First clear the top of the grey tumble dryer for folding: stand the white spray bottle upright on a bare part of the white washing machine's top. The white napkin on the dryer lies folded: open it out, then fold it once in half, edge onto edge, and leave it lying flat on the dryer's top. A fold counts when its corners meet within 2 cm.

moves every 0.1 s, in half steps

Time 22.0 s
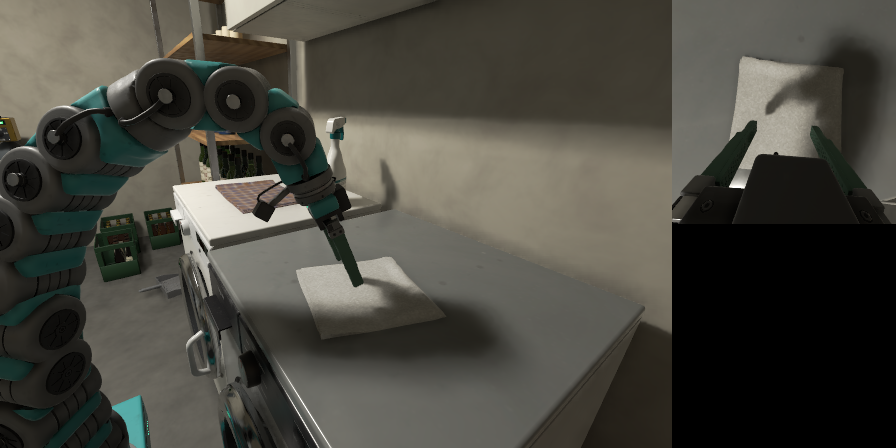C522 R508567364535593510528500404079e424513352

R501540494498498511500
R499532496498500511500
R500518498
R500504498
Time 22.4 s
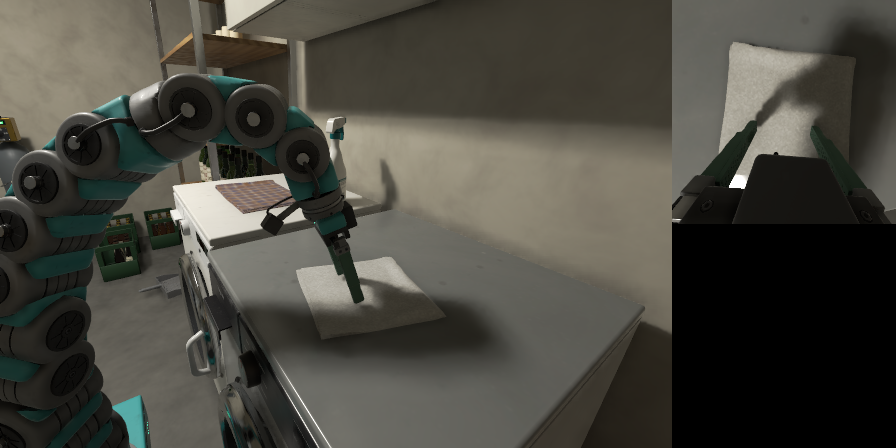C522 R508573364530595509529500404079e428515353

hold
hold
R500500498
R500502498
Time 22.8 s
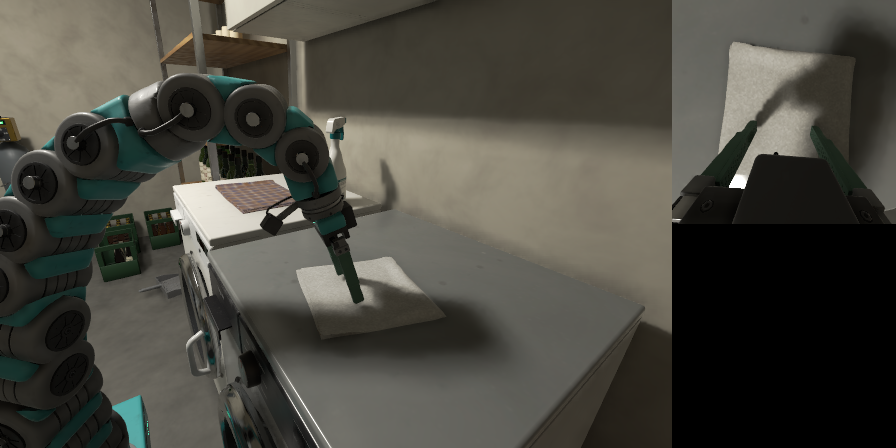C522 R508573363530595509529500404079e428515353

R500506498
R498508498
R498508498
R498508498
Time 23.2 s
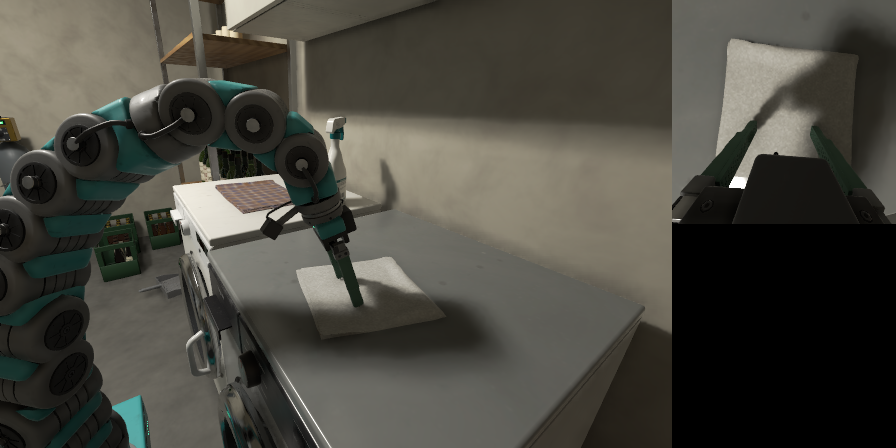C522 R508575363530595509529500404079e427515353

R500508498
R500498498
hold
hold
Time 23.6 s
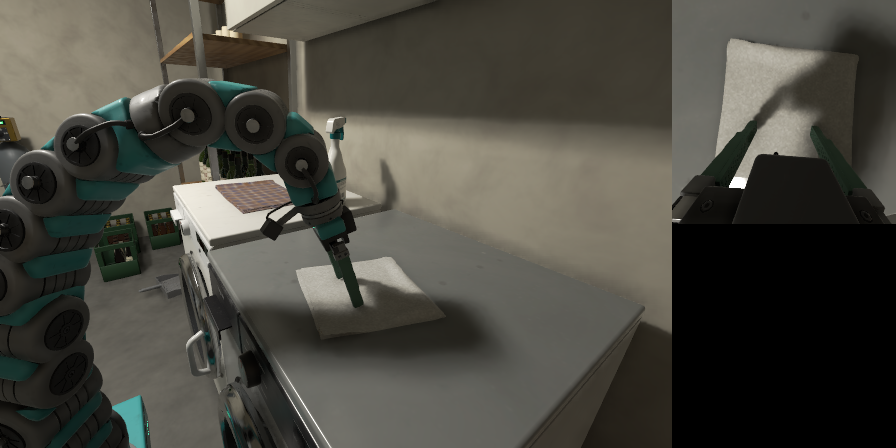C522 R508575363530595509529500404079e427515353

hold
hold
hold
R500500500
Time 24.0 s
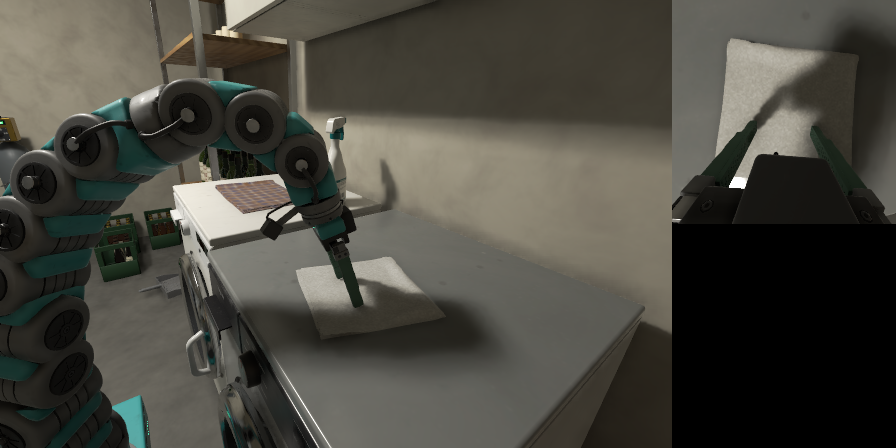C522 R508575363530595509529500404079e427515353

R500504500
R498506500
R485508508500496500500
R471508519500492500500
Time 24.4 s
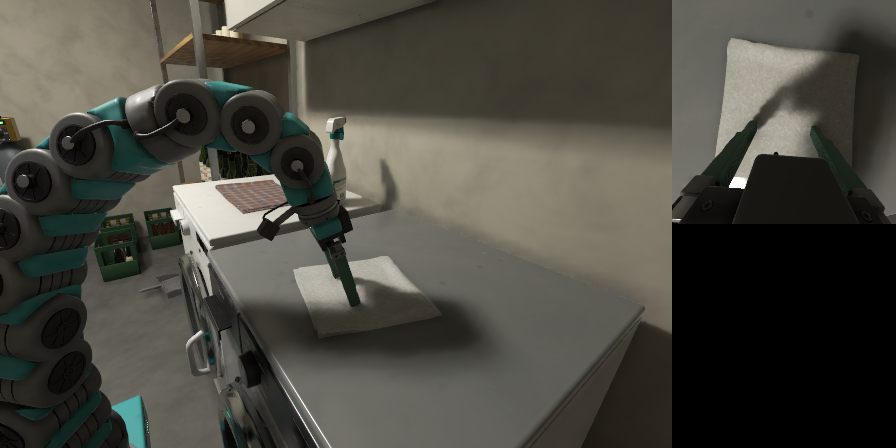C522 R507575364530595510530500405079e426515353

R460506527500490500500
R456506531500488502500
R454506532498488502500
R454506532498488502500
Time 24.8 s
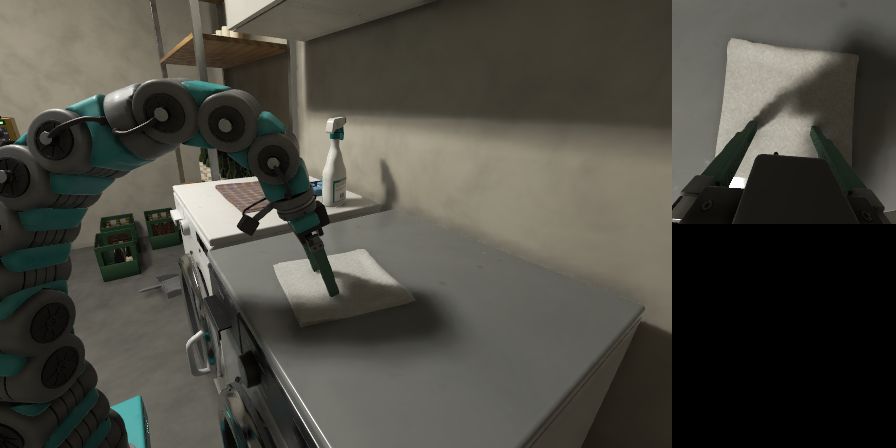C522 R496575371530595512538500408079e417514356

R454506532500488502500
R454506532500486500500
R454504532500486500500
R454504532500488502500
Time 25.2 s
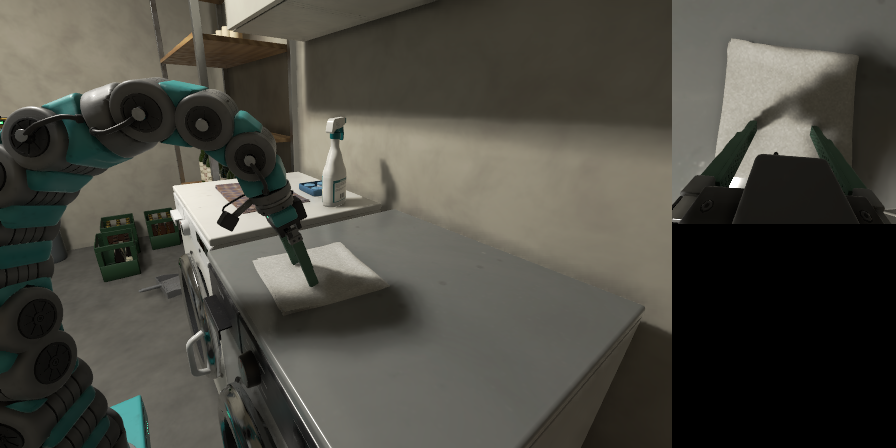C522 R488575377529595515546500411079e408514358

R454506532498488502500
R454506532498488502500
R458506529500488502500
R464506526500490502500
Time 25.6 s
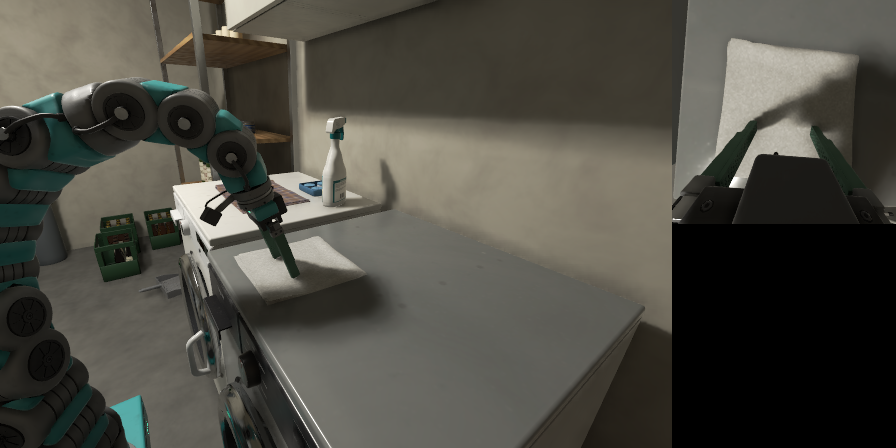C522 R477575385527595517554500416079e400514359

R478506516498494500500
hold
R500506502500498502500
hold
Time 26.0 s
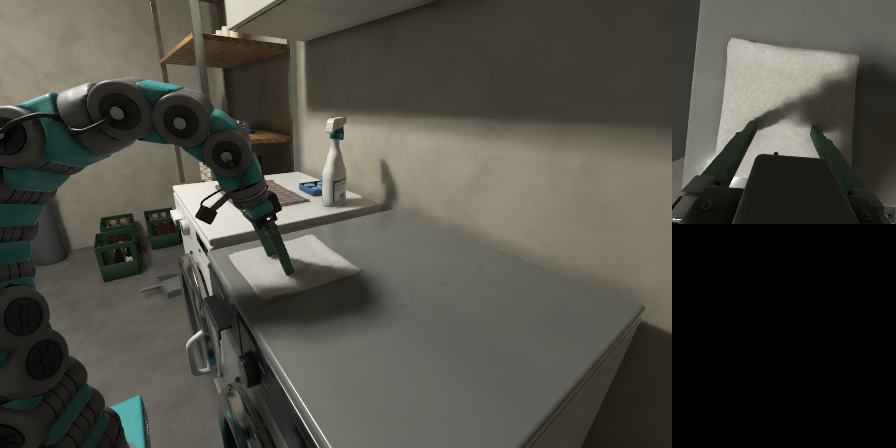C522 R475575386526595518556500417079e398514360

R502502500
R500480500500498500500
R496454503500494500490
R485460508502482500500
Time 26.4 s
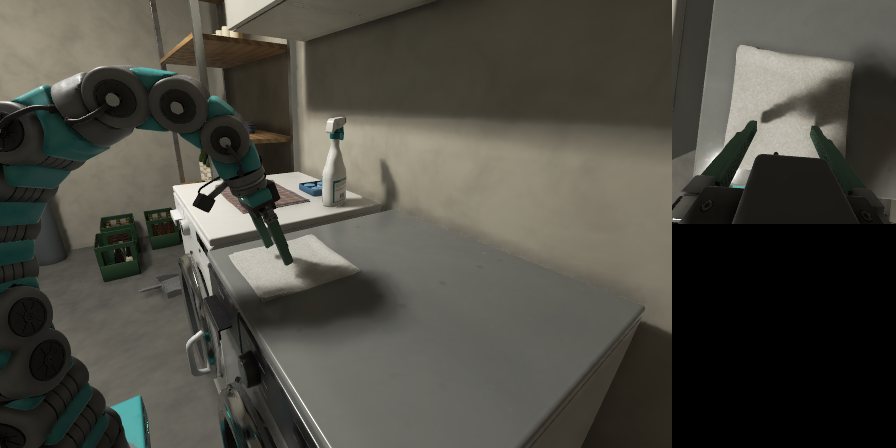C522 R473569387526595518559500419078e398513359

R476484514504470497479
R468494515504466497500
R466496516502466500483
R468498515502464500500
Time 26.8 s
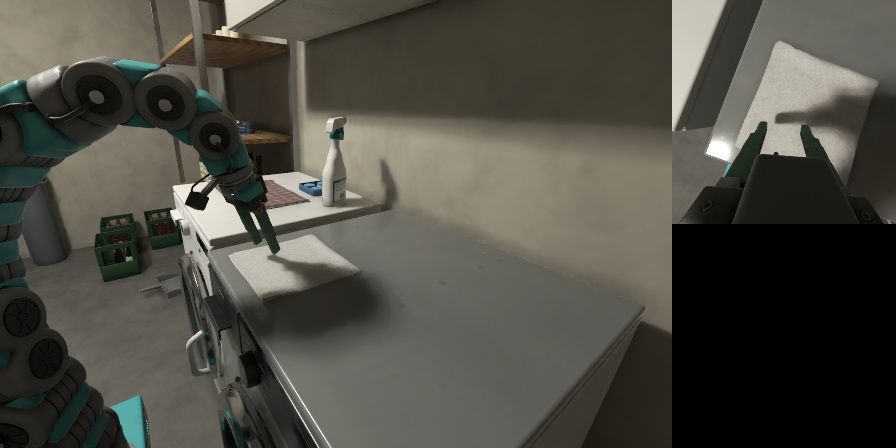C522 R466567391521594526578500437047e396511354

R468498515504464499489
R468496515504466497500
R468496515504466497489e501496465
R468496513504464499500e506496463
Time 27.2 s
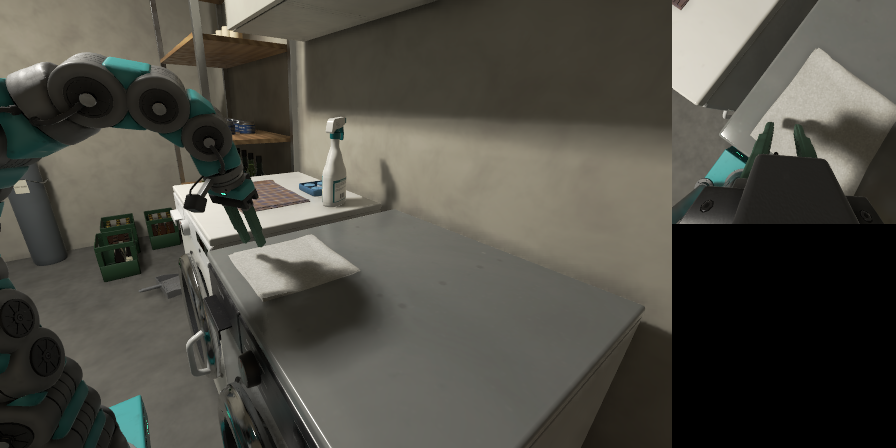C522 R459567395514593534592500460028e395511347

R468496513502466500493e506498473
R474496512502472498500e503500481
R481498509502478500500e504500487
R488500504502488500500
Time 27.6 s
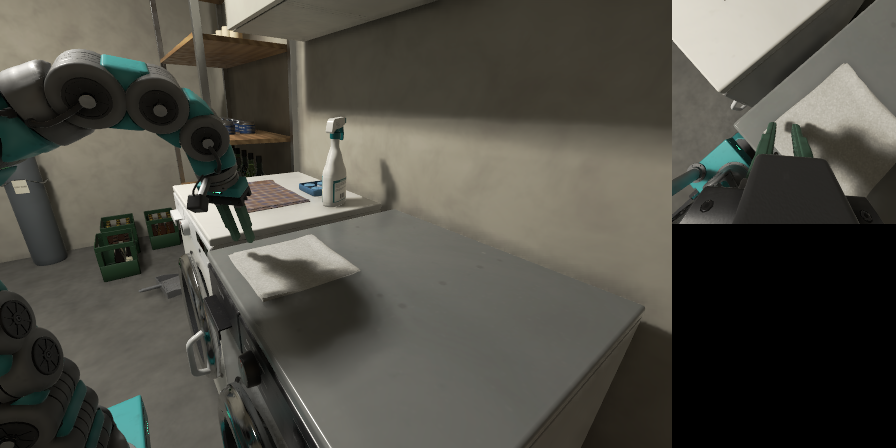C522 R454567397509593537597500477022e396510342

R496500501
hold
hold
hold
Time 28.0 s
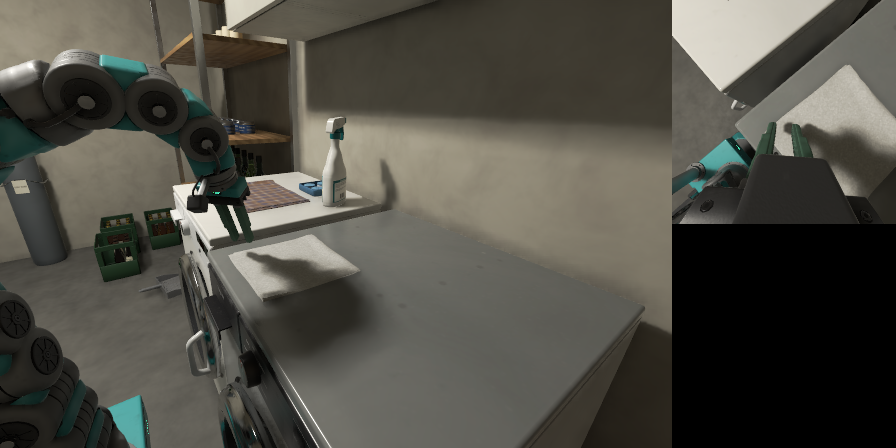C522 R453567397508592537598500479022e395510342

hold
R496514501494500503500
R492530503488500504500
R493532505486500502500
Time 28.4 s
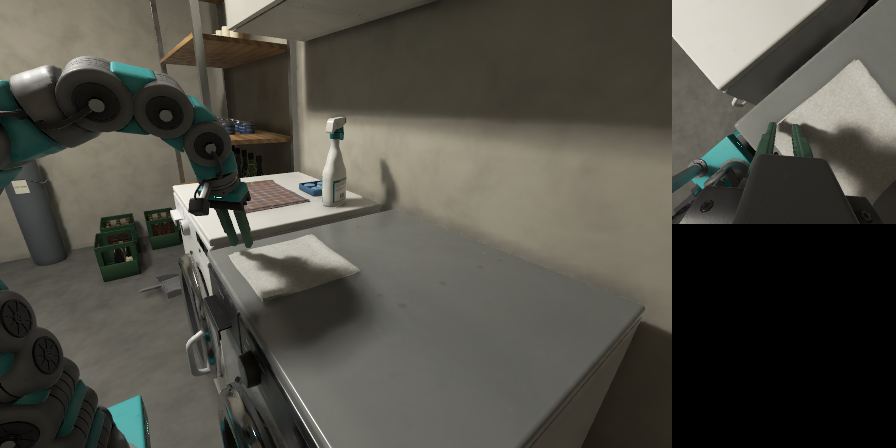C522 R453570398507594533598500479022e396511345

R494526501490500502500
R496514499494500501500
R500504498
hold
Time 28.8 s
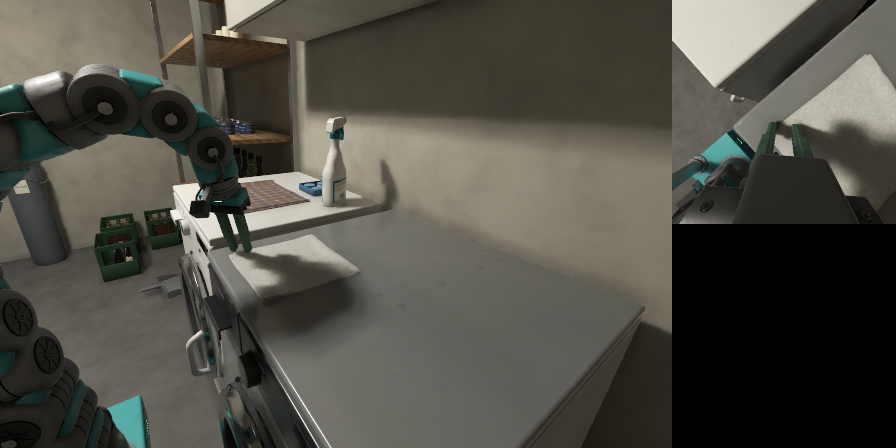C522 R452574398507596528598499479022e395511348

hold
R500500498
R500504498
R500508500
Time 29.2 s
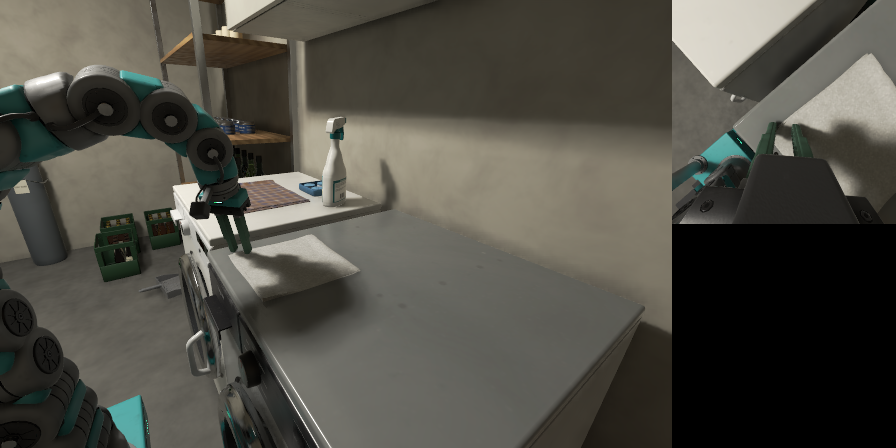C522 R451574398507596528598500479022e395511348

R502508500
R502508498
R502500498
hold
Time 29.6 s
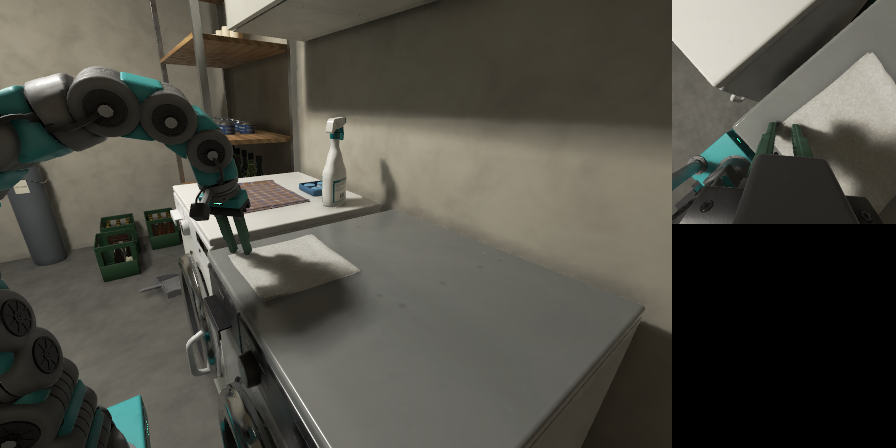C522 R452575398507596528598499479022e395512348

hold
hold
hold
hold
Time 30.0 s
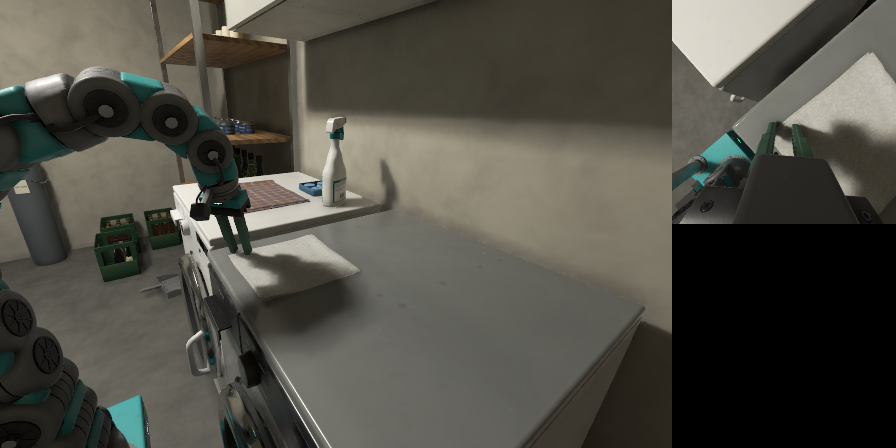C522 R452575398507596528598500479022e395512348

R502500500500500500490
R502500500500500500490
R502500498500500502490
R500500498
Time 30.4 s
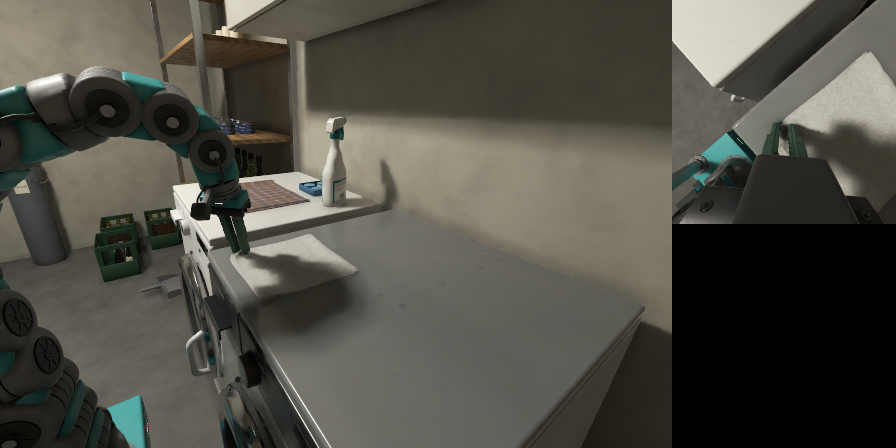C522 R452575398506596528598500479012e395512348

R500500498500500500503
R500500498500500500496
hold
R502500500
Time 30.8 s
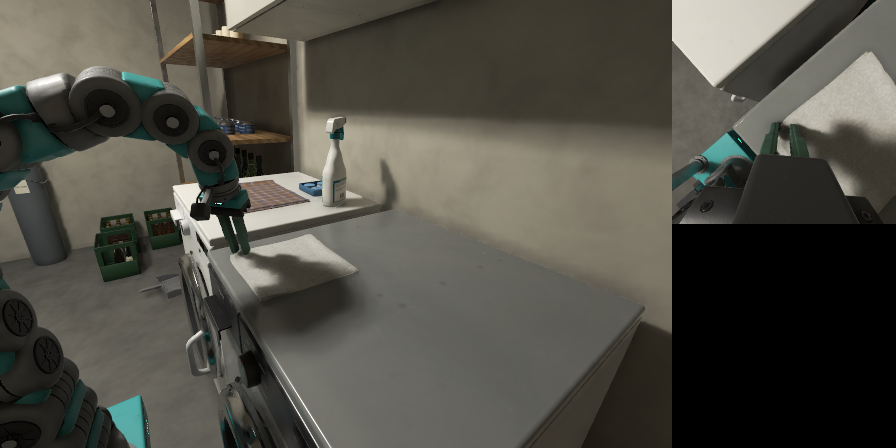C522 R451575398506596528598500479015e395512348

hold
hold
hold
R502500498500500500495
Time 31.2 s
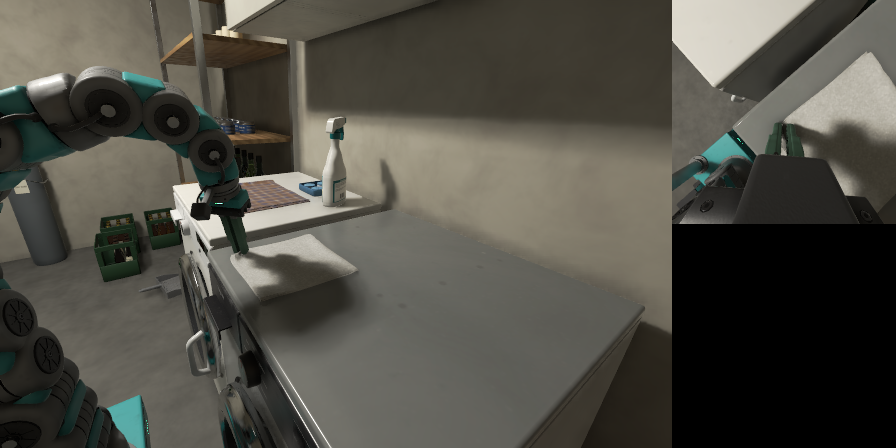C522 R452575398506596528598500479003e395512348

hold
hold
hold
hold
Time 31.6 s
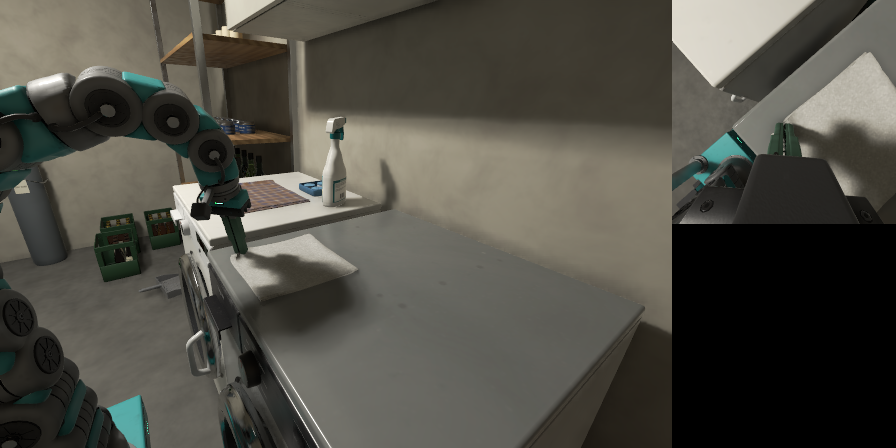C522 R452575398506596528598500479002e395512348

hold
R506486501504504499500
R513474504508508497500
R515470506508508497500
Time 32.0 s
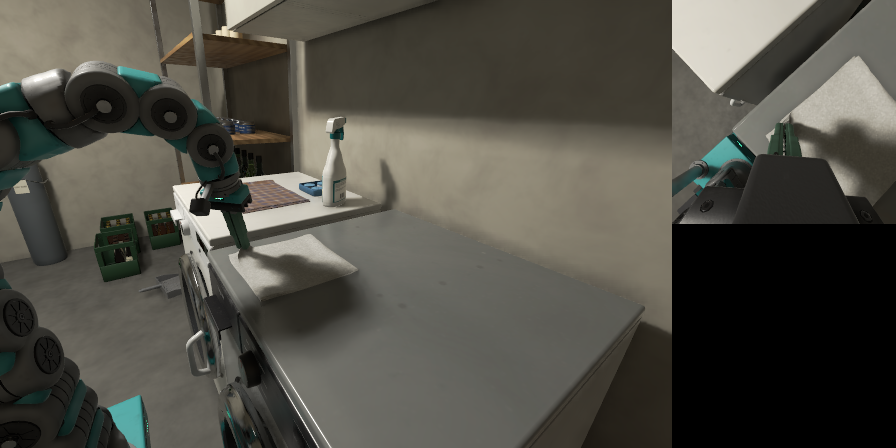C522 R453571399508595531597500475002e395511348

R511474504508508499500
R509484503
R504492499
hold
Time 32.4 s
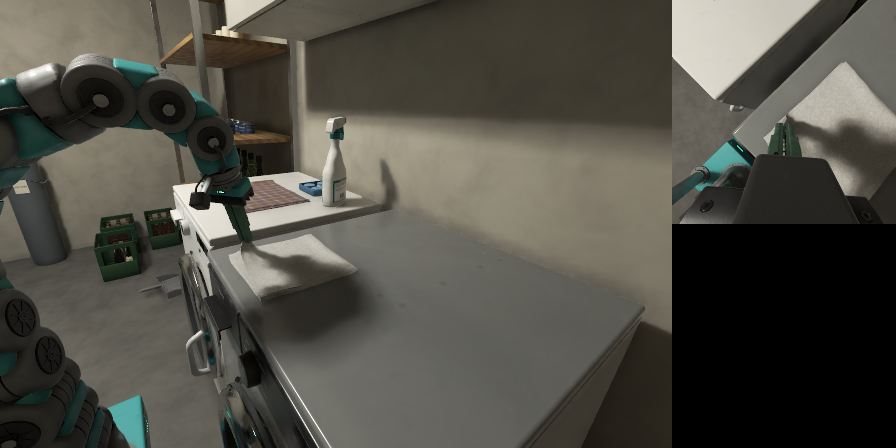C522 R454568400510594533596500472002e396510347

hold
hold
R520478513506508497500
R541454526513518494500
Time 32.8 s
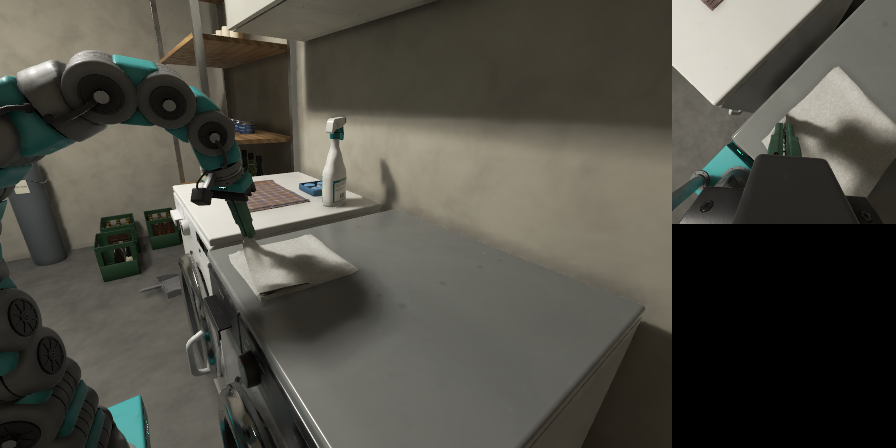C522 R457564402512593535595499468002e397510347

R554440534519524493500
R561434539521526493500
R567428542523528490500
R570428544524528486500
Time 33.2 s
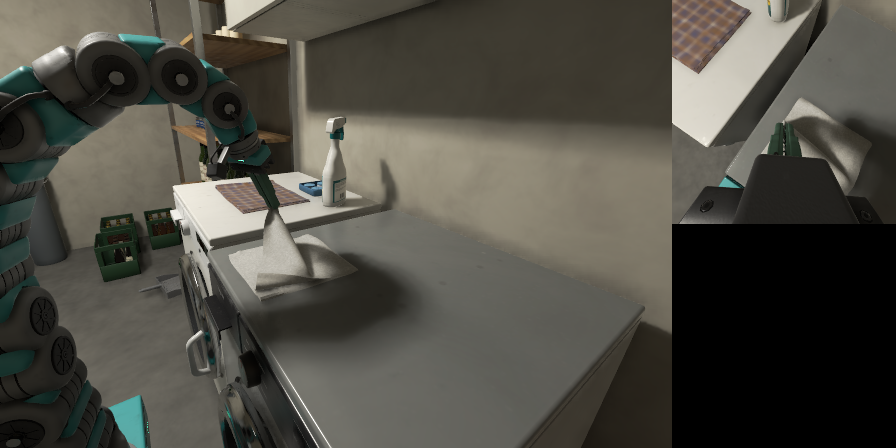C522 R470550410526586544587500451002e402508350

R570426544524526484500
R570434544524524484500
R574454547520526487500
R579480550515528490500
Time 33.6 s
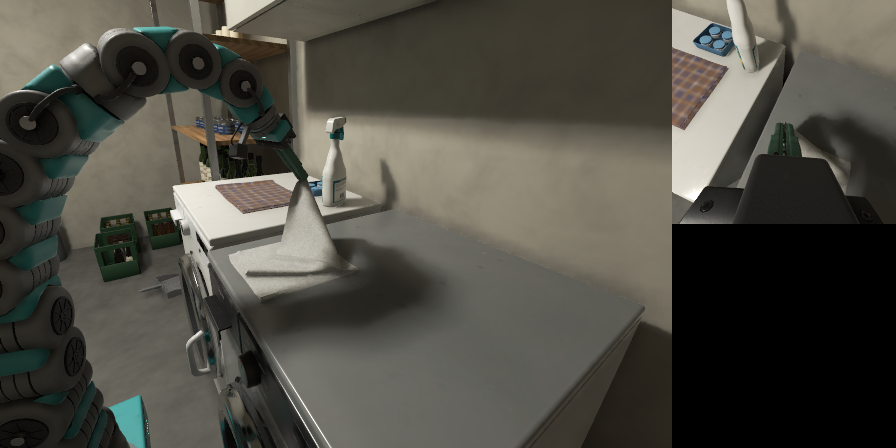C522 R486538420542576549576500435002e408508356

R577520549506526497500
R572552543498524502500
R567564542495524505500
R565568542495524507500
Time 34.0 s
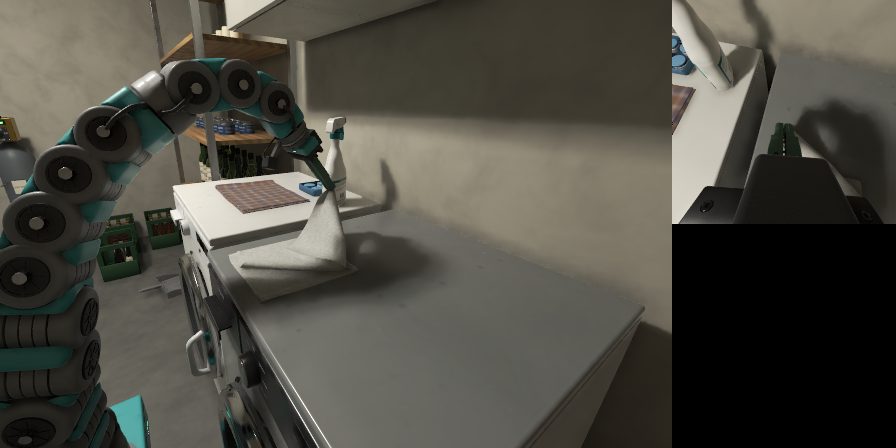C522 R501549431548579539563500422002e419514369

R565572540497524507500
R561572537497522505500
R558576535497522505500
R554572532497522507500
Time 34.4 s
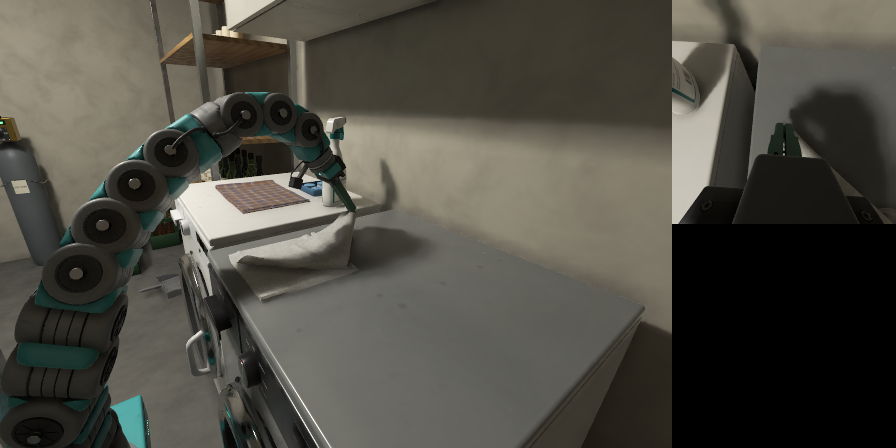C522 R513563438550582529550500413002e432523382

R545562527497518507500
R533546519499514504500
R518526509
hold
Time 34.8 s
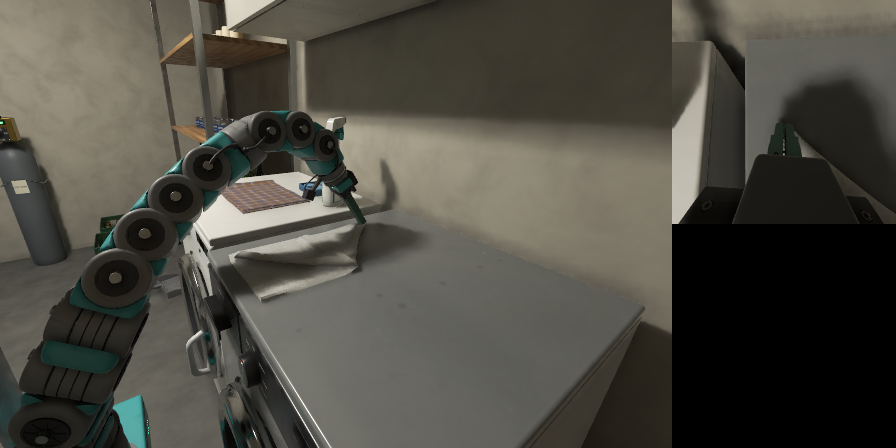C522 R521574443549584522541500409002e442530389

hold
hold
R500498500
hold
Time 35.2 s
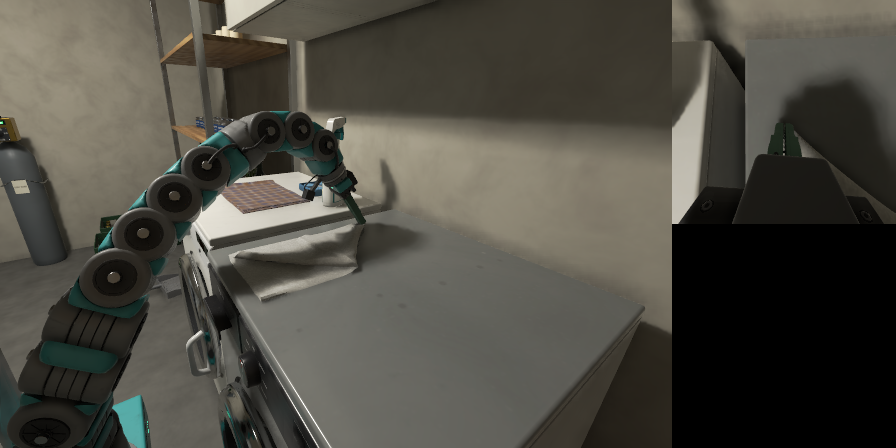C522 R520574443549584522541500409002e442530389

hold
R507498503502502498500
R514498510501502496500
R516498512501500496500
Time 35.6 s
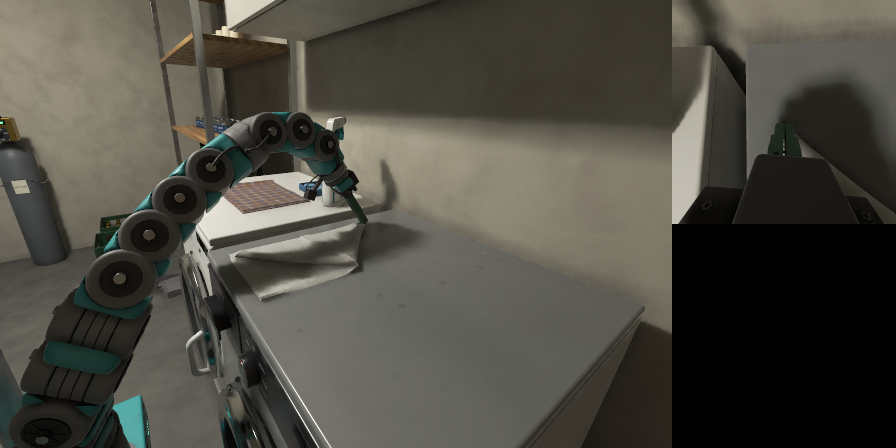C522 R522573445551583522540499409002e443531390

R516498510503500495500
hold
hold
hold
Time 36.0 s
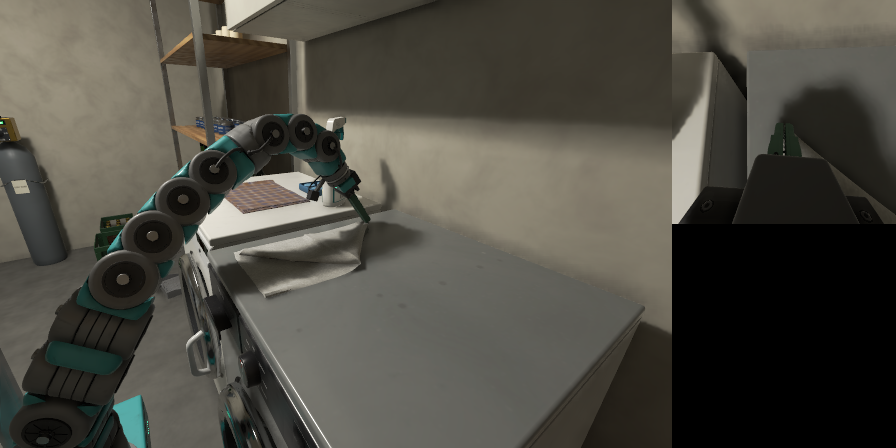C522 R524573446553582523540500409002e444532390

hold
R502500498500500500518
hold
hold
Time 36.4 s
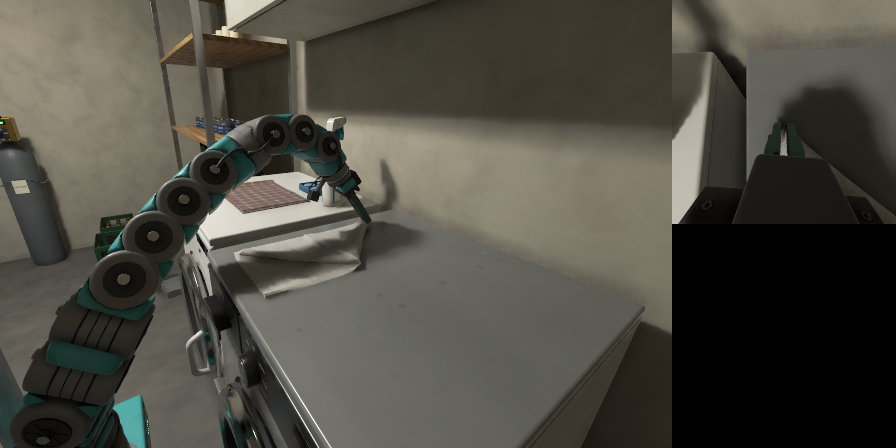C522 R524573446553582523540500409008e444532390

hold
hold
hold
R499492496
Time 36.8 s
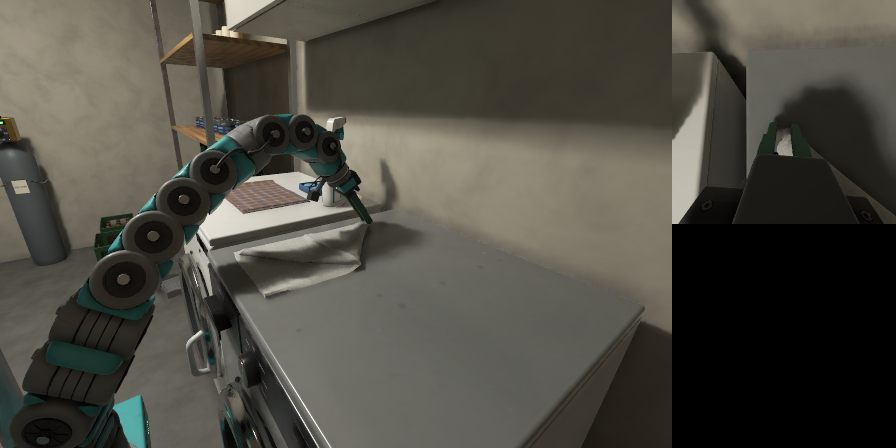C522 R524573446553582523540500409020e444532390

R497468492502500498500
R492444487503500493500
R476448476505504491500
R460466464505506493500
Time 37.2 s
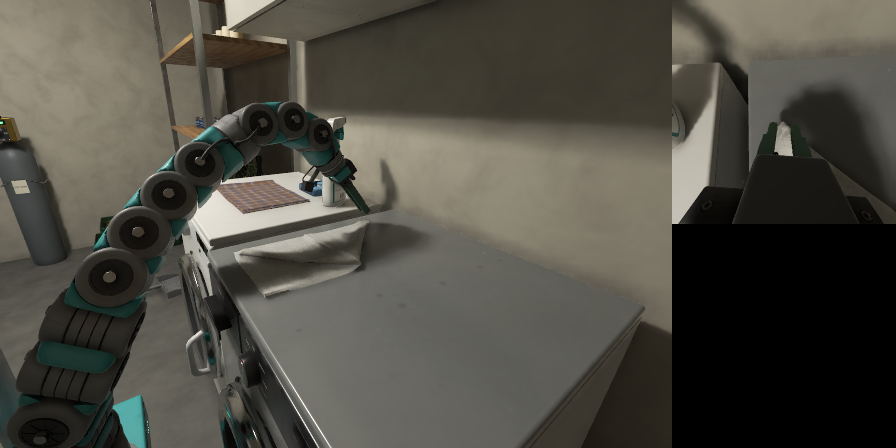C522 R521564442557579524539500408020e439528388

R448474456503510495500
R436488443500516500500
R425496435499520506503
R416500430497522509500e412486492
